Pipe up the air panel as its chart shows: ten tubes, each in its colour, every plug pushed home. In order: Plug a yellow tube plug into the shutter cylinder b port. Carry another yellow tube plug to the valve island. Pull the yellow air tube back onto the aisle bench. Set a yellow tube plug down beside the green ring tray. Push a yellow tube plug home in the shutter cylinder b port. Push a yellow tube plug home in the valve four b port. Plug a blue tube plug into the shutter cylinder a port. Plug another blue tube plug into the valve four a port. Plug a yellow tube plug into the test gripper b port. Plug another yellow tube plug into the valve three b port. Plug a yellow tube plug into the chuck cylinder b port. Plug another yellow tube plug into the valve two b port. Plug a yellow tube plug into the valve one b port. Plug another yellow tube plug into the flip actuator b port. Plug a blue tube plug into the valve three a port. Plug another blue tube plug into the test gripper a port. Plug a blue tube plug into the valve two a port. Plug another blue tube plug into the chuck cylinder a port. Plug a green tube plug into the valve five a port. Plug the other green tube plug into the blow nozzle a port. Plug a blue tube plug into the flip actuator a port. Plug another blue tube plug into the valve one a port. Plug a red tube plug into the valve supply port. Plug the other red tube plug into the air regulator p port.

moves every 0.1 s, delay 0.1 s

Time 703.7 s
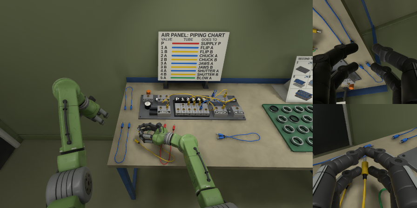C546 R481670367412520544545501589000t518494647i518506648m482512647r482487646e548636263 L429649367510596528409498541021t518519647i518482647m482481647r482518647e442622283 E500546

R503474496505497509500
R503473495505497510500
R504472495505497511500
R504471495506497512500
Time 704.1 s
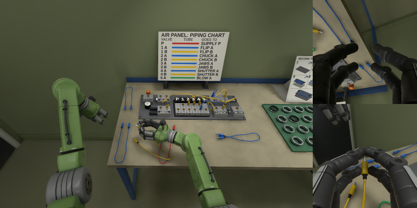C546 R482659365409506541541501591000t518494647i518506648m482512647r482488646e549637262 L429649367510596528409498541021t518519647i518482647m482481647r482518647e442622283 E500546

R503470495506497512500
R503469495506497512500
R503468496505497512500
R503468496505497512500
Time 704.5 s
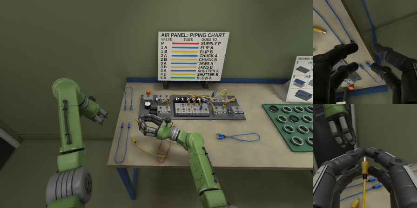C546 R484646363408488537537500593000t518494647i518506648m482512647r482488646e549638262 L429649367510596528409498541021t518519647i518482647m482481647r482518647e442622283 E500546

R503468497506498512500
R503469497506498512500
R503469496505497511500
R503469497505498511500
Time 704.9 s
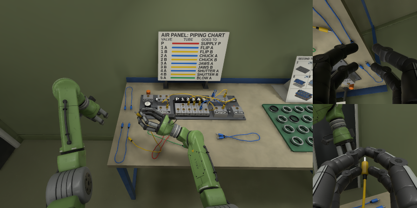C546 R485632362410470532534499594000t518494647i518506648m482512647r482488646e549638263 L429649367510596528409498541021t518519647i518482647m482481647r482518647e442622283 E500546

R503470497505498511500e499497506
R503472497505498510500
R503474497505499509500
R503476497505499509500
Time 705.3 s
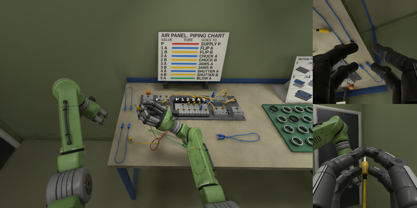C546 R486620361415455527532497595000t518494647i518506648m482512647r482488646e549638265 L429650367510596528409498541021t518519647i518482647m482481647r482518647e442622283 E500546

R503477497504499509500
R503478497504499508500
R502482497503499507500
R502485498503499506500
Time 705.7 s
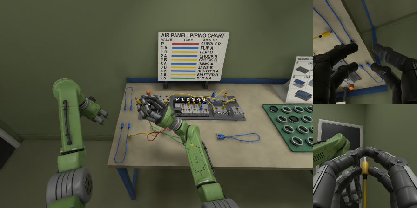C546 R488610360420444524531495595000t518494647i518506648m482512647r482488646e548638266 L429650367510596528409498541021t518519647i518482647m482481647r482518647e442622283 E500546

R502488498502500505500
R502490499502500504500
R501493498
R501494498501500501500
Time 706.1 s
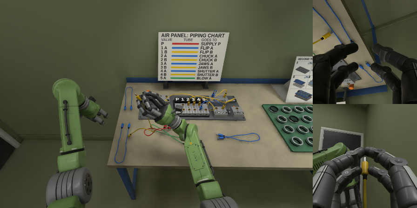C546 R489605360424438521531495595000t518494647i518506648m482512647r482488646e548638267 L429650367510596528409498541021t518519647i518482647m482481647r482518647e442622283 E500546

R501496498501500501500
R501497499
R500498499500500501500
R500497499500500501500
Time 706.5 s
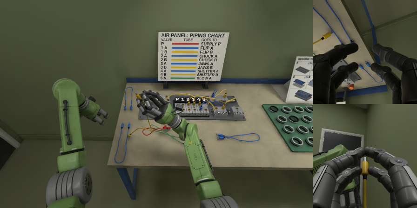C546 R489604360425437521531494595000t518494647i518506648m482512647r482488646e547638268 L429650367510596528409498541021t518519647i518482647m482481647r482518647e442622283 E500546

hold
hold
hold
hold
